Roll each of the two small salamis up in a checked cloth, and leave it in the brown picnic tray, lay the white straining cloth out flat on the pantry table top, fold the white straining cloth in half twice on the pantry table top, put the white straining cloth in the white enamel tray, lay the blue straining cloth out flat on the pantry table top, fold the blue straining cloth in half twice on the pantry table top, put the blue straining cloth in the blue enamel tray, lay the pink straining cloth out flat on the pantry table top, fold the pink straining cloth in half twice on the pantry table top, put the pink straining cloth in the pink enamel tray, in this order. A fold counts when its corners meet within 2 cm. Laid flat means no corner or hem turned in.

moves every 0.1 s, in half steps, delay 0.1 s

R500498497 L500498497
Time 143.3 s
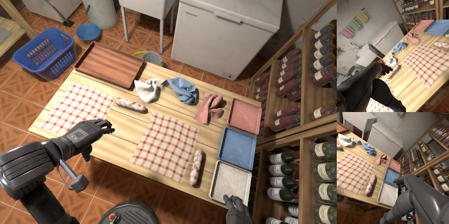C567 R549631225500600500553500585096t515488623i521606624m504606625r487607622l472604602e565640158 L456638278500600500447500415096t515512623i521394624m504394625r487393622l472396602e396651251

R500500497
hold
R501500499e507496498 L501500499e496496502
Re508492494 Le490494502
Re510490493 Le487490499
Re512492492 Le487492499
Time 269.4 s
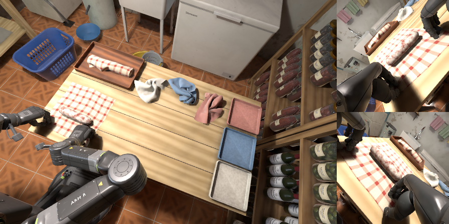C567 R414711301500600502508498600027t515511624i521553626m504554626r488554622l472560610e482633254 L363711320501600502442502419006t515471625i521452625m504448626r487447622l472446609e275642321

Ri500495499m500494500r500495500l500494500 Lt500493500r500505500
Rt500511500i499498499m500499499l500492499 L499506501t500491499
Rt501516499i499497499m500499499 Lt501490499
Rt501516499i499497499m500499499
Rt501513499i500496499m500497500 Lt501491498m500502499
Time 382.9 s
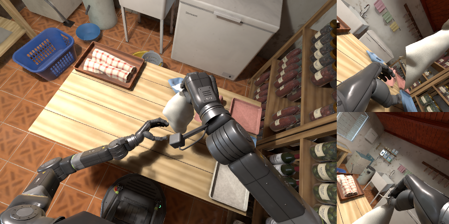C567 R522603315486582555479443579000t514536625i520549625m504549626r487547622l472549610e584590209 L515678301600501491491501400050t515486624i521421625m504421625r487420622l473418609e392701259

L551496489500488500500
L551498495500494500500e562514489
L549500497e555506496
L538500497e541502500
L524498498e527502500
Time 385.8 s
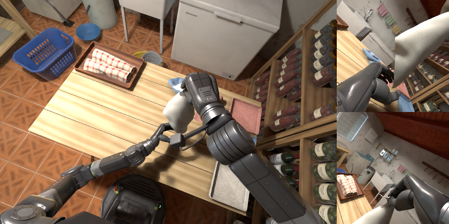C567 R522603314486582555479443579000t514536625i520549625m504549626r487547622l472549610e584590209 L530678300600501499499501400028t515476624i521432625m504433625r487432622l473430609e413708252

Lt500496500i500504500m500505500r500505500l500505500
Lt500496500i500505500m500505500r500505500l500505500
Lt500496500i500505500m500505500r500505500l500505500
Lt499496500i500505500m500505500r500505500l500505500
Lt499495500i500505500m500506500r500505500l500505500
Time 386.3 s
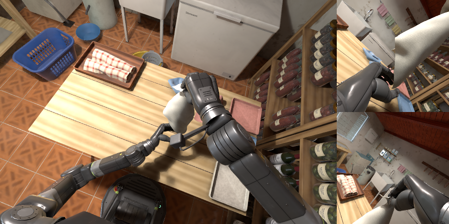C567 R522603314486582555479443579000t514536625i520549625m504549626r487547622l472549610e584590209 L530678300600501499499501400015t516470624i521439625m504441626r487440622l473438609e413708252

Lt500495500i500505500m500506500r500505500l500505500
Lt500495500i500505500m500506500r500505500l500505500
Lt500495500i500505500r500505500l500504500
Lt500495500i500505500m500506500r500506500l500505500
Lt500495500i500506499r500506500l500505500
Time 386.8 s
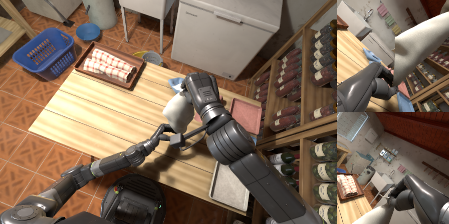C567 R522603314486582555479443579000t514536625i520549625m504549626r487547622l472549610e584590209 L530678300600501499499501400001t515463624i521446626m504449626r487448622l473446609e413708252

Lt500494500i500506499
Lt500492499m500502499
Lt501492497m500503498l500501500
Lt501483494i499509497m500505497
Lt502476490i498514495m501507496
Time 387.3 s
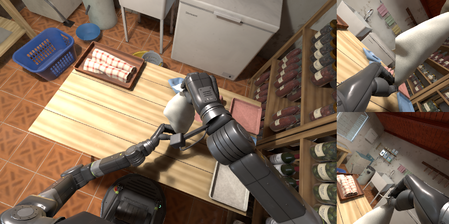C567 R522603314486582555479443579000t514536625i520549625m504549626r487547622l472549610e584590209 L530678300600501499499501400000t515462626i521449626m504452626r487453622l473451609e413708252

Lt503474489i498514494m501507496
hold
hold
Lt504476490
hold
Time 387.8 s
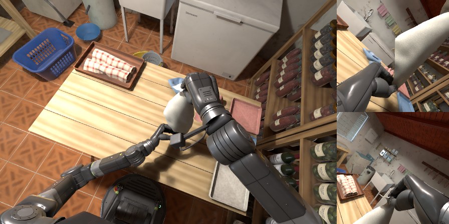C567 R522603314486582555479443579000t514536625i520549625m504549626r487547622l472549610e584590209 L530678300600501499499501400000t514460625i517448626m504452626r487453622l473451609e413708252

hold
hold
hold
hold
hold
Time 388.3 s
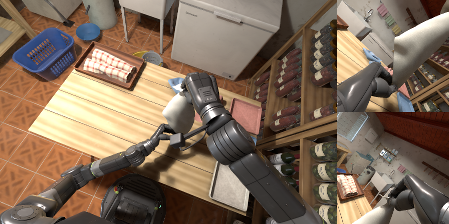C567 R522603314486582555479443579000t514536625i520549625m504549626r487547622l472549610e584590209 L530678300600501499499501400000t514460625i517448626m504452626r487453622l473451609e413708252

hold
hold
hold
hold
hold
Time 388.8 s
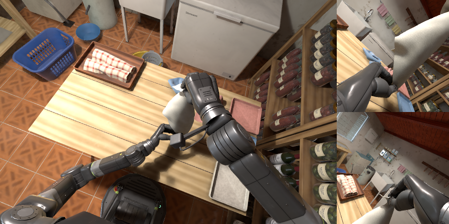C567 R522603314486582555479443579000t514536625i520549625m504549626r487547622l472549610e584590209 L530678300600501499499501400000t514460625i517448626m504452626r487453622l473451609e413708252

hold
hold
hold
hold
R515504492499500501500 L493496502
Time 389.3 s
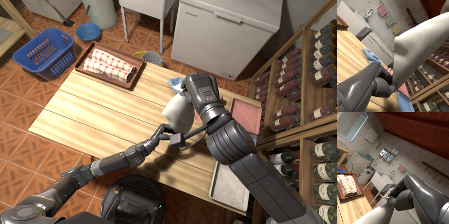C567 R522603314486582555479443579000t514536625i520549625m504549626r487547622l472549610e584590209 L530678300600501499499501400000t514460625i517448626m504452626r487453622l473451609e413708252

R535508486496502502500 L489494503500502503500
R554514479494502503500 L486490506500504506500
R567516475493502505500 L483488506500506506500
R572518472493502505500e532532453 L481490509500506506500
R574518470493504505500e528530452 L479490508500506506500
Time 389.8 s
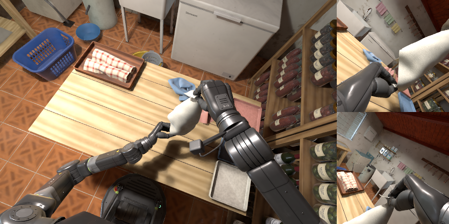C567 R534607310484584552482446582000t514536625i520549625m504549626r487547622l472549610e590595203 L527677301600504496496501400000t514460625i517448626m504452626r487453622l473451609e410705257

R570520472493504505500e525532455 L478486509500506506500
R565522473490502505500e523534461 L475484509502508507500
R557524479490502505500 L472478512503508511500
R546526483492504506500 L468474517506510517500
R533532487491504510500 L461462519511512524500e445414580
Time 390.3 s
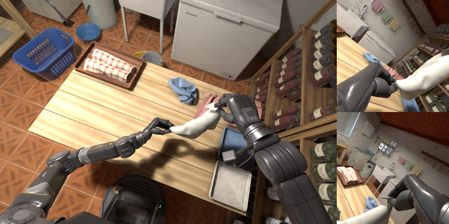C567 R552613303482586547486451586000t514536625i520549625m504549626r487547622l472549610e596603192 L522673304599512490490502401000t514460625i517448626m504452626r487453622l473451609e401698267

R524538492489504512500 L456456522513512531500e440392586
R517540494488504510500 L451452523514512532500e442382574
R514542494488504510500 L450452525514514532500
R515540492491504510500 L450450525515514533500
R517542494491504510500 L454450523515514533500
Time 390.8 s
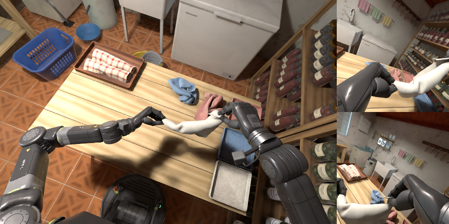C567 R558623301475588539494458591000t514536625i520549625m504549626r487547622l472549610e598609189 L510664309591538483478509403000t514460625i517448626m504452626r487453622l473451609e387672286

R517542494489504512500 L456448522515514533500
R514542494489506512500 L456450522514514532500
R510542495489506512500 L458448521514512532500
R500540497489504512500 L464444518514512532500
R487542502491504516500e500506506 L474436511517510529500
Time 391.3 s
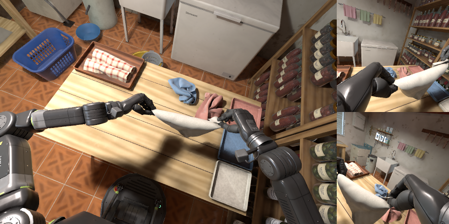C567 R561635300467589532502466594000t514536625i520549625m504549626r487547622l472549610e600613188 L499652315574565480464513408000t514460625i517448626m504452626r487453622l473451609e379646292

R473544505492504520500e500506508 L480426506521508525500
R459542509495504520500e499504516 L490422502524506522500
R452544510495506523500 L497414500525504520500
R448544509495506523500 L500414500525504520500
R448544509495506523500 L501414501525504517500e531436507
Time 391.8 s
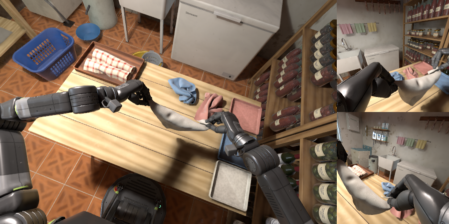C567 R552646302452583529511474596000t514536625i520549625m504549626r487547622l472549610e600615191 L495634317557582491455522413000t514460625i517448626m504452626r487453622l473451609e382631295

R447544511494504521500 L500414500523506519500
R447544511492504523500 L499414501525504520500
R447544511494506521500e494500533 L497414500525504520500
R449544511495506523500e493502534 L499418499523504519500
R461534507496504519500 L499434499519504515500
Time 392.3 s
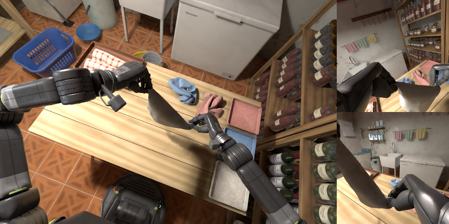C567 R538658305438574527520482596000t514536625i520549625m504549626r487547622l472549610e599617198 L495613319542591507447531421000t514460625i517448626m504452626r487453622l473451609e390615296

R473524505496502513500 L499456499513502509500
R487508502 L499478499
hold
hold
L497496497
